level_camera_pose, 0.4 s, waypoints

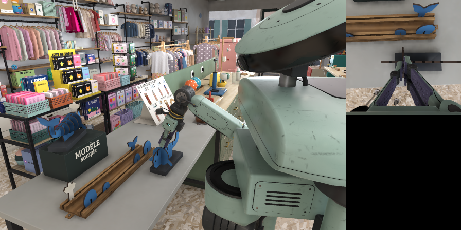R -46 446 914, -36 91 18, 43 0 90, 1. Base. Camera 586, 0 33 94, 100 1 0
R489612479464591518543500590001 B500500500

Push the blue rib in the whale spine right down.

R489614479463591518543500590000
